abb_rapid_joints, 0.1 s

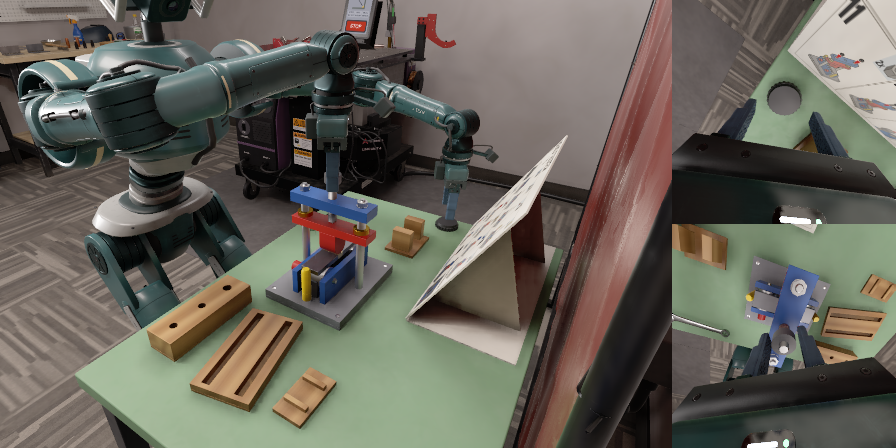R joints 102 12 -85 84 -79 98 -138, 456 2 231, 0 1 -100, 51 -86 -1, 37. L joints 82 47 -89 65 -93 84 -137, 565 365 55, 0 -1 -100, 42 -91 1, 75. Torso joints 352. Base. Camera 827 -572 522, -47 74 -49, 84 54 1
T_ROB_R: MoveAbsJ [101.7,12.4,-85.1,84.0,-79.1,98.2,-137.9], vmax, fine, tool0;
T_ROB_R: g_MoveTo 36.9;
T_ROB_L: MoveAbsJ [82.2,46.5,-88.8,64.6,-92.6,83.6,-137.2], vmax, fine, tool0;
T_ROB_L: g_MoveTo 74.7;
Set_torso [352.4];
Set_base [0.0,0.0,0.0];

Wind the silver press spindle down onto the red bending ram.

T_ROB_R: MoveAbsJ [101.0,12.3,-84.2,83.9,-79.8,98.9,-151.9], vmax, fine, tool0;
Set_base [0.1,0.1,0.0];
